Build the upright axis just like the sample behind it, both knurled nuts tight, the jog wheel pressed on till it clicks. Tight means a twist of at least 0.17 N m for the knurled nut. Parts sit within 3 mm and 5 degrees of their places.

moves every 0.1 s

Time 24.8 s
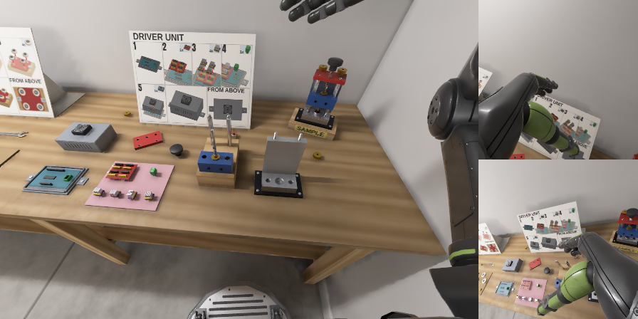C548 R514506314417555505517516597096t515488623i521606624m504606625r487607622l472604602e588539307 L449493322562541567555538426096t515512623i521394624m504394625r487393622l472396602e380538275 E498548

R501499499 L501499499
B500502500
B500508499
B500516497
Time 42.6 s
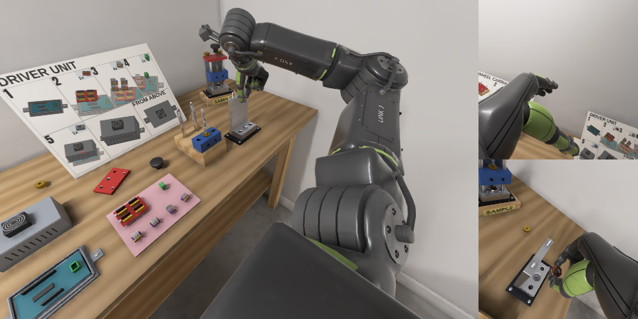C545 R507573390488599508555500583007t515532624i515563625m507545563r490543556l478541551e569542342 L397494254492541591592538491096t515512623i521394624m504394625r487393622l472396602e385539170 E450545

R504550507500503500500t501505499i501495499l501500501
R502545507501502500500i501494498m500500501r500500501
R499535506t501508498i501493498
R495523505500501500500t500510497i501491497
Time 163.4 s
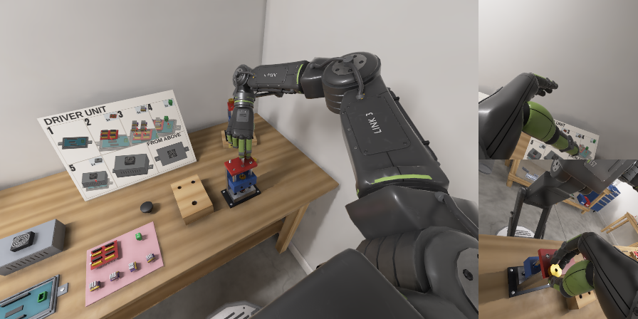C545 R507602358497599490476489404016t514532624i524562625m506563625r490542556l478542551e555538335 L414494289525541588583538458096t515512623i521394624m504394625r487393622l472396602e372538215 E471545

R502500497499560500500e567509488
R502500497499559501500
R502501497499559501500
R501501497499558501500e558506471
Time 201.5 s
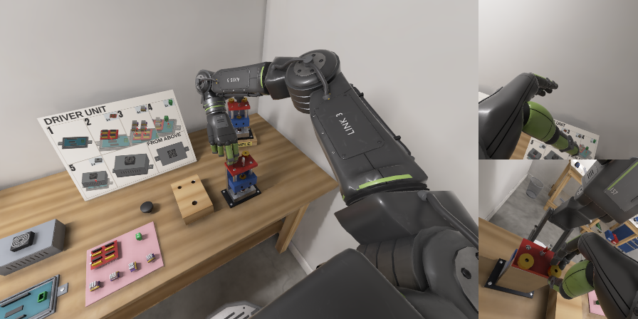C545 R495601351503599488520488403016t515531624i523561626m506562625r490542557l478541552e537537335 L414494289525541588583538458096t515512623i521394624m504394625r487393622l472396602e373538216 E471545

R503499498500560501500r500501499
R502499498500560501500
R502499497500560501500e570500491
R502499497501561501500e572503485
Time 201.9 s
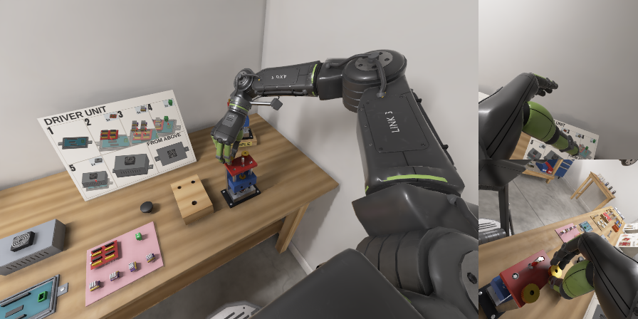C545 R495602351493599490437488424016t514531624i523561625m506562625r490543556l478542551e563537334 L414494289526541588583538458096t515512623i521394624m504394625r487393622l472396602e372539216 E471545

R502499497501559501500t503521492i498489496m500491496
R501499497501554501500t501507498i500496499m500497499
R501499498501550501500t501499500i500501500m500501500
R500497498501529501500t501496500i500503500m500502500
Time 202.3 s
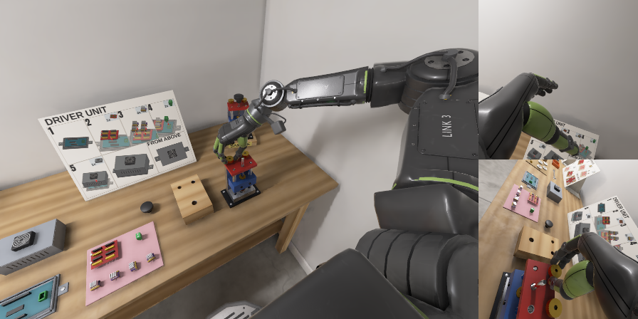C545 R495602351488599498401488488019t514530624i524563626m506565625r490543556l478542551e585534325 L414494289525541588583538458096t515512623i521394624m504394625r487393622l472396602e372539216 E471545

R500495499501492501500t501495500i499505500m500504500
R500494500501463500500t501495501i499507500m500505500r500500503l500499502
R500493500500448500500i500504500r500499504l501498505
R499492499500443501500t501499500m500501500r500498507l500499504
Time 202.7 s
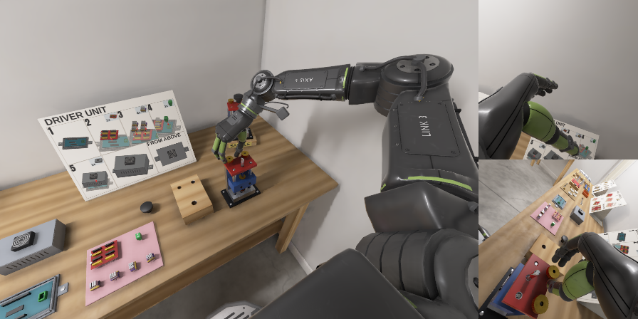C545 R495599351491599493421488439030t515524625i523569626m506569625r490542560l479540555e577537329 L413494289525541588583538458096t515512623i521394624m504394625r487393622l472396602e372539216 E471545

R498494498500441501500r500499504
R498497498500441500500r500501503l500500502e431503515
R499498498500441499500r500500502
R499498498501441499500r500499503l500500502
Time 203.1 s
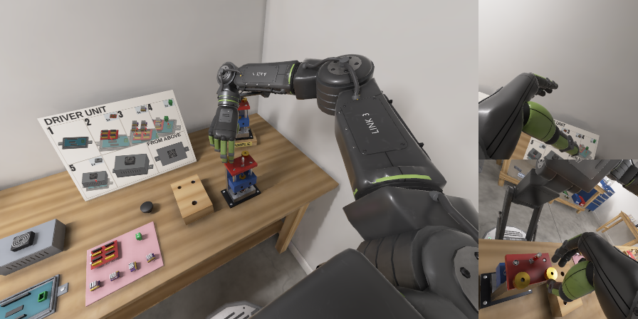C545 R495598351498599487495487401029t515525624i524569626m506569625r490541564l478540557e552539336 L414494289525541588583538458096t515512623i521394624m504394625r487393622l472396602e373538216 E471545

R499499498501441499500l500500502
R500500499501442499500e450490493
R500499499501441499500e457478488
R500498499501441499500l501499501
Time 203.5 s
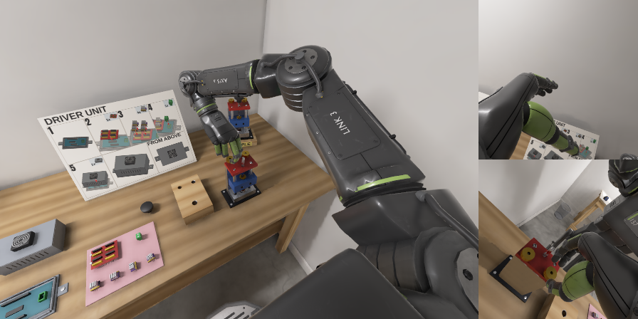C545 R495598351508599491571488431029t515525624i524569626m506569625r490540566l478540559e532535334 L414494289525541588583538458096t515512623i521394624m504394625r487393622l472396602e373538216 E471545

R501499498501441499500
R501499499501441499500e495480492
R502500500501442500500
R502502499501442500500
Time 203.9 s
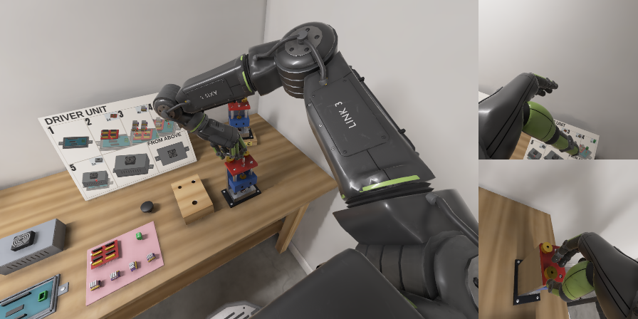C545 R495599351512599501599488510029t515525624i524569626m506568625r490540566l479539560e530527331 L414494289525541588583538458096t515512623i521394624m504394625r487393622l472396602e373538216 E471545

R501504498501443500500
R501504498501445500500t500504501i500494500m500496501e522484497
R502504499500458500500t500509501
R502504499500473500500t500504500i500494500m500495500
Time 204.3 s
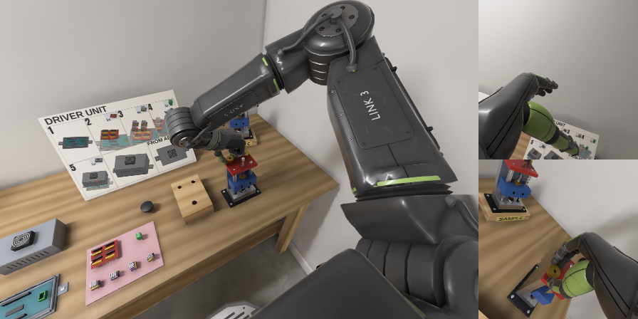C545 R494601351508599509569488572021t515529625i524564626m506565626r490540566l479539560e539521330 L414494289526541588583538458096t515512623i521394624m504394625r487393622l472396602e372538216 E471545

R501503499500487500500t500502500i500495500m500494500
Rt500510497i499494498m500494498r500500499l500500499
Rt502522492i498489496m500491495r500500497l500500497
R501500499500500500500t503530487i498486494m499487493l501500497
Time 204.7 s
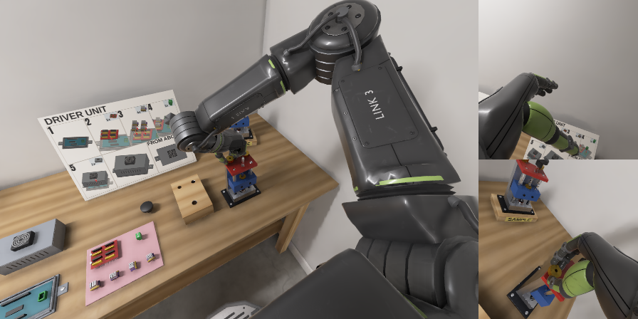C545 R494602351507599509563488576017t516531624i524563625m506563625r490540564l479539558e541520330 L414494289525541588583538458096t515512623i521394624m504394625r487393622l472396602e372538216 E471545

R501499499500504500500t502525491i498488496m499489495r500500497
R501499501500525500500t501519494i498490497m500491497r500500497l501501497
R501499501500547500500
R501499501500558500500t502521492i498489496m500491496r500500497l500500498
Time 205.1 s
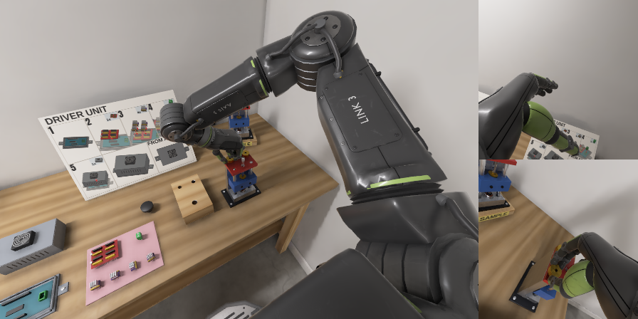C545 R494602351511599505591488540017t514531624i524563625m506563625r490540561l479540555e535524331 L414494289525541588583538458096t515512623i521394624m504394625r487393622l472396602e373538216 E471545

R502500501500561500500t503524491i498488496m499489495r500500497l500500498e477520503
R502499500500560500500t504526490i498486495m499488494l500500498
R503499500500559501500t505527489m500487494r500501498l500501498
R503499499500559501500
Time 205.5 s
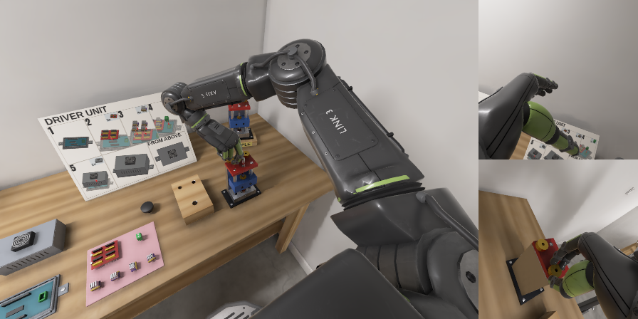C545 R495602351510599494588488454016t515532624i524562625m506562625r491540558l479540552e529533332 L414494289525541588583538458096t515512623i521394624m504394625r487393622l472396602e373539216 E471545

R503498499500560500500t504527489i497486495l500501499
R504499499500559500500r499501499l500501499e521511506
R504499499500559501500e532504506
R503498498500560501500
